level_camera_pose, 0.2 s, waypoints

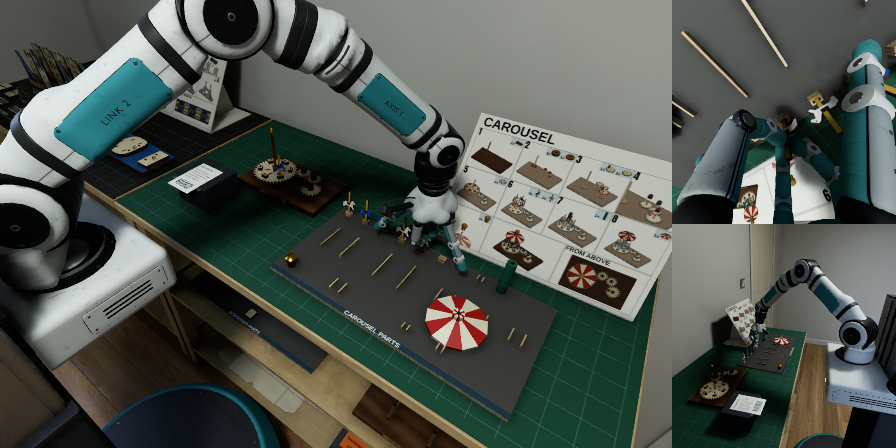R 206 591 651, 9 99 11, 61 -14 78, 3, tips 0 -9 132, 105 -34 136, 6 7 133, -7 7 133, -101 -33 139. Base. Camera 644, 1 65 76, 100 -1 0
R551648413509599511561486578003t500500500i500500500m500500500r500500500l500500500 B500500500

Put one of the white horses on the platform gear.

R551647413509599511561486578000t500507494i496501503m495494494r505495494l501501500
